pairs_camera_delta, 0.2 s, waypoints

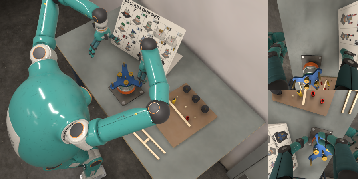R 61 -65 1310, 0 51 86, -61 68 -40, 26, tips 0 -22 145, 12 21 146, -12 22 147. L -163 -230 1439, 0 51 86, 82 -49 30, 126, tips 0 84 140, 12 -83 141, -12 -83 141. Base. Camera 1284, 0 -51 -86

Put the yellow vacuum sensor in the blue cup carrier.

R: position x=+29 y=+13 z=+4 rotation rx=+0.0 ry=-4.5 rz=-7.5 grip=-1 thumb thumb_x=+0 thumb_y=+0 thumb_z=+0 index index_x=+0 index_y=+0 index_z=+0 middle middle_x=+0 middle_y=+0 middle_z=+0 | L: position x=+0 y=+0 z=+0 thumb thumb_x=+0 thumb_y=+1 thumb_z=+0 index index_x=+0 index_y=+1 index_z=+0 middle middle_x=+0 middle_y=+0 middle_z=+0 | base forward=+0 left=+0 turn_left=+0.0
